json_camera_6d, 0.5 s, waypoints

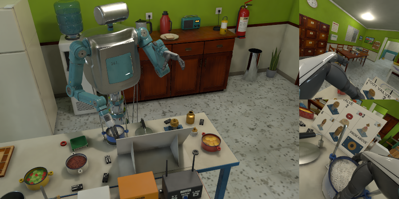R -225 213 1571, 22 77 59, 37 50 -79, 96, tips 16 -17 120, 22 112 119, 4 111 123. L 141 -192 1463, -6 89 -45, -97 5 23, 96, tips 15 12 123, 21 -106 124, 4 -106 125. Base. Camera 1097, -2 -84 -54
{"right": {"position": [-0.225, 0.213, 1.571], "rotation": [0.902, -0.393, 0.178, 0.371, 0.496, -0.785], "gripper": 0.096, "thumb": [0.016, -0.017, 0.120], "index": [0.022, 0.112, 0.119], "middle": [0.004, 0.111, 0.123]}, "left": {"position": [0.141, -0.192, 1.463], "rotation": [-0.222, -0.456, -0.862, -0.973, 0.045, 0.227], "gripper": 0.096, "thumb": [0.015, 0.012, 0.123], "index": [0.021, -0.106, 0.124], "middle": [0.004, -0.106, 0.125]}, "base": [0.000, 0.000, 0.000]}

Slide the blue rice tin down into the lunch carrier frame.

{"right": {"position": [-0.225, 0.228, 1.581], "rotation": [0.902, -0.394, 0.176, 0.370, 0.495, -0.786], "gripper": 0.096, "thumb": [0.013, 0.009, 0.124], "index": [0.019, 0.080, 0.125], "middle": [0.007, 0.085, 0.125]}, "left": {"position": [0.141, -0.192, 1.463], "rotation": [-0.222, -0.456, -0.862, -0.973, 0.045, 0.227], "gripper": 0.096, "thumb": [0.015, 0.012, 0.123], "index": [0.021, -0.106, 0.124], "middle": [0.004, -0.106, 0.125]}, "base": [0.000, 0.000, 0.000]}
